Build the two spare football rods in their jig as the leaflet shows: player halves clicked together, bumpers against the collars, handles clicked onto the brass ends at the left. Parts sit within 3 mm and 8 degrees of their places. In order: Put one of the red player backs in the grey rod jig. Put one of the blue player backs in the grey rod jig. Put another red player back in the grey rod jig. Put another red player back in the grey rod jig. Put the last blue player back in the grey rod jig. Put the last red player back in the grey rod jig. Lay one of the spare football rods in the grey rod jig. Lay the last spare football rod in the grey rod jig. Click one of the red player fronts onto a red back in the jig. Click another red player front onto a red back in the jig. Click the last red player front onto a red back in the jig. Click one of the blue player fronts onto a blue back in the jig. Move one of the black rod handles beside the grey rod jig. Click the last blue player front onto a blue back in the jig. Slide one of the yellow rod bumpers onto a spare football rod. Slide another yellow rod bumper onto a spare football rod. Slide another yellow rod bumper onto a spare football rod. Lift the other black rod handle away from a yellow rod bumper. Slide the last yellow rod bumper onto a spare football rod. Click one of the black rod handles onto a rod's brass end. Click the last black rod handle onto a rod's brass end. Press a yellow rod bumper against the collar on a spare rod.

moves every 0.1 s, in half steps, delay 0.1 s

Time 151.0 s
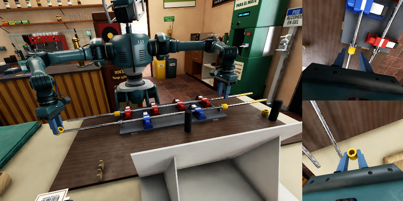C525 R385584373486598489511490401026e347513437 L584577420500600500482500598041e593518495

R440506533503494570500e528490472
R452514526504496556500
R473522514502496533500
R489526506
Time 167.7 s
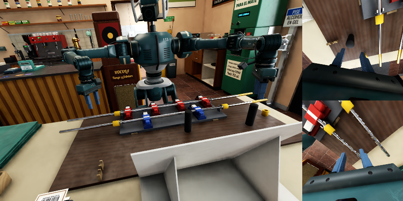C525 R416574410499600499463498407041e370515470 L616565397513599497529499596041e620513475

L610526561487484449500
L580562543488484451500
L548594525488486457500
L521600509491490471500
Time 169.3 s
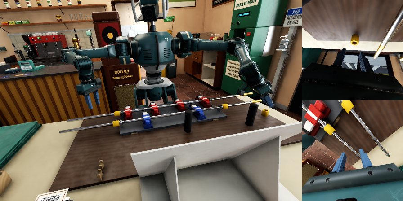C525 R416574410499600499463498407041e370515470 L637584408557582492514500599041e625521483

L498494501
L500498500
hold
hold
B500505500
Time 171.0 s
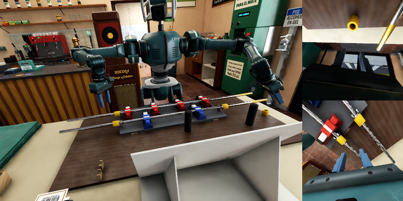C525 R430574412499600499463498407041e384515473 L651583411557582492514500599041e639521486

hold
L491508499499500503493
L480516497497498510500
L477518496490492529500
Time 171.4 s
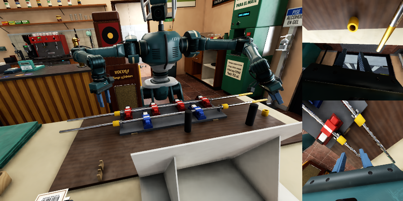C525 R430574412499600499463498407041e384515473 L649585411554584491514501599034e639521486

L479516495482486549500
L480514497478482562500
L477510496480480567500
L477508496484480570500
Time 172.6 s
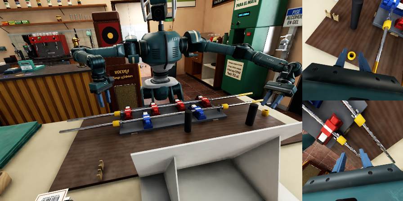C525 R430574412499600499463498407041e384515473 L636589408435569468458502591034e640534492

L498520501501498508500
L498514501
hold
hold
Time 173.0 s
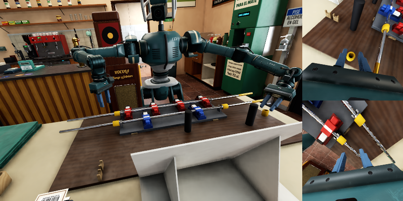C525 R430574412499600499463498407041e384515473 L636592409433567468457500590034e639536490

hold
L504508499
L507518497
L506528498
L504530499
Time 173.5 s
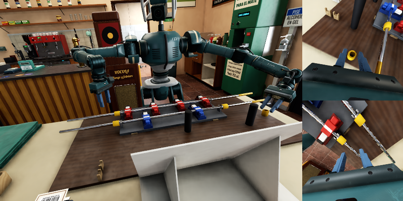C525 R430574412499600499463498407041e384515473 L637596408433567468457500590034e637538488

L500524500500502500500
L500516500
hold
hold
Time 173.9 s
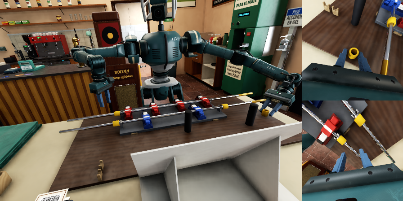C525 R430574412499600499463498407041e384515473 L637599408432567469458500591034e635540486

L500500500
L500500500500500500466
hold
hold
hold
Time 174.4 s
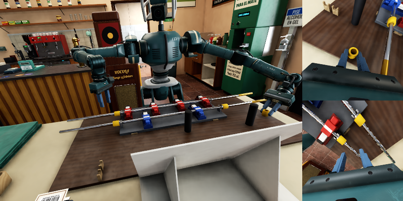C525 R430574412499600499463498407041e384515473 L637599408432567469458500591026e635540486

hold
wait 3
L500484500
L500460500499500498500
L503428503501500491500
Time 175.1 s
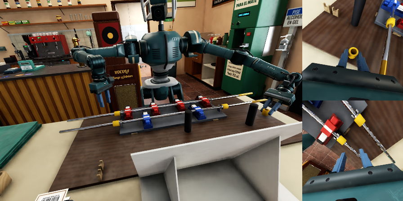C525 R430574412499600499463498407041e384515473 L637595408433567468458500591026e637538488

L507406512506500481500
L515416535511502460500
L524438559514506441500
L531464576517508432500
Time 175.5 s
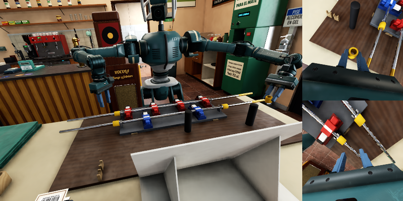C525 R430574412499600499463498407041e384515473 L640579415454585475460506592026e645525501

L532488586521508430500
L532500586523508430500
L535502587524510427500
L537500587525510429500
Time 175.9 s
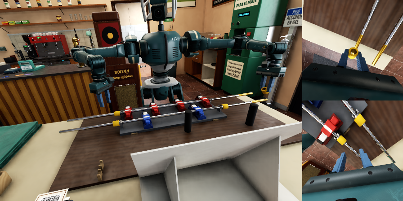C525 R430574412499600499463498407041e384515473 L647577434505599491471510595026e647519515

L537498589527508430500
L536504596529508429500
L535512598530506431500
L525534574523504447500
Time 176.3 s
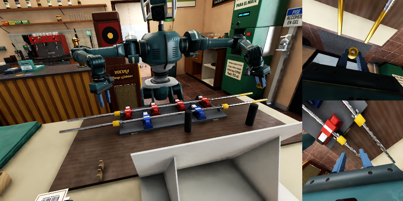C525 R430574412499600499463498407041e384515473 L655578454554584507480504598026e647519521

L515558539516504468500
L506558515510502486500e500510478
L502542506
L500520500
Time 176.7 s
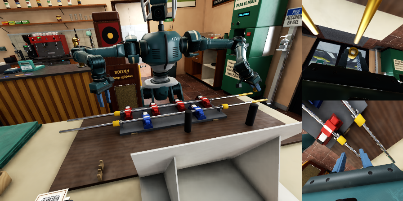C525 R430574412499600499463498407041e384515473 L657588459566574512482500598026e647522519

hold
hold
hold
L500508500
L500516500
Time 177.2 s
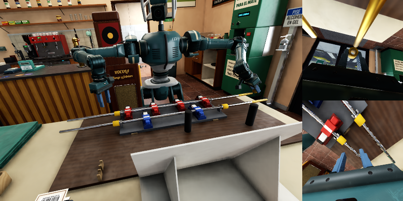C525 R430574412499600499463498407041e384515473 L657590460566574512482500598026e647522518

L497518499
L497514499
L496510500
L491504499
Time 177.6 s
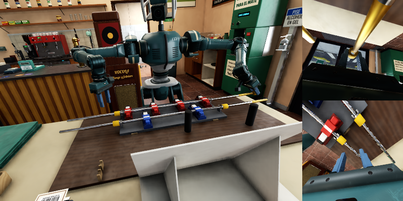C525 R430574412499600499463498407041e384515473 L657593459566574512482500598026e647523517

L489500498
L486500497
L486500497
L487500499
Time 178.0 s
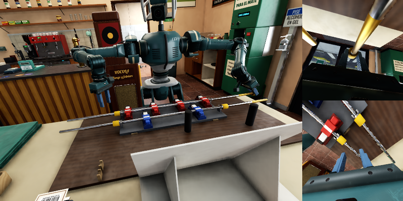C525 R430574412499600499463498407041e384515473 L654593459566574512482500598026e647523515

hold
hold
hold
L483500496
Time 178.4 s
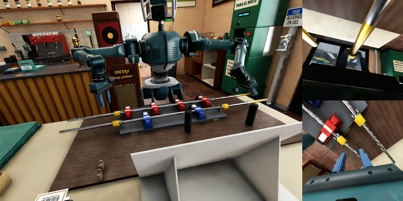C525 R430574412499600499463498407041e384515473 L653593459566574512482500598026e647523515

L461500493
L434500488
L413500484
L403502481
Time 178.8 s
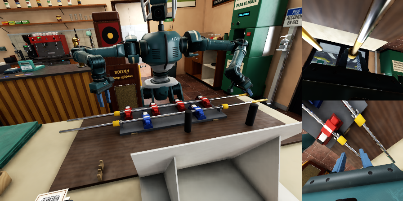C525 R430574412499600499463498407041e384515473 L640593457566574512482500598026e646526507

L399502480e478522423
L401502481e473510416
L399502482e465498406
L399502480e457490403
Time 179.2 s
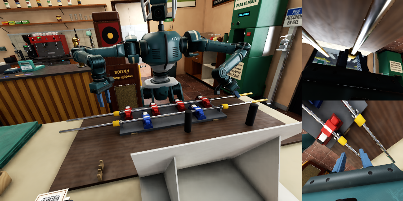C525 R430574412499600499463498407041e384515473 L619593453566574512482500598026e640529489

L399502480e446486401
L401502481e438474403
L406502482e429472407
L417500484e433470423
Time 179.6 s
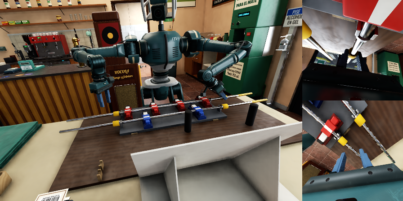C525 R430574412499600499463498407041e384515473 L598593449567573512482500598025e626524468

L431500487e442468441
L454502492e458478462
L474500495e473488478
L484500497e482484485
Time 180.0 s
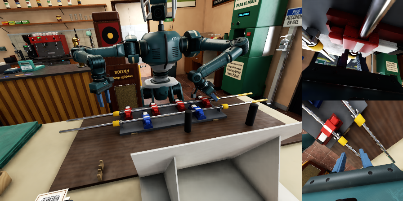C525 R430574412499600499463498407041e384515473 L587593447566574512482500598025e616520458

L486500497e485488489
L486500497e482488487
L490502497e488486490
L490502497
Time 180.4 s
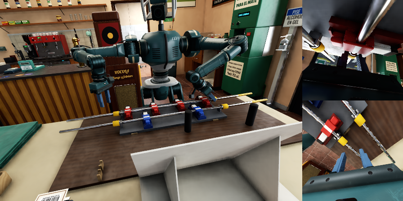C525 R430574412499600499463498407041e384515473 L586593447567573513482500598025e613517456

L490502497499500503500
hold
hold
L490502497499500503516
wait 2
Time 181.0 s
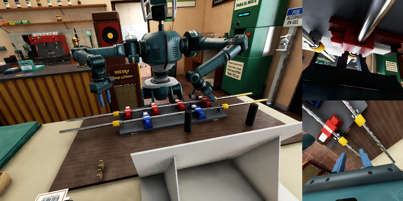C525 R430574412499600499463498407041e384515473 L585593446566574512482500598031e612516456

hold
hold
hold
hold
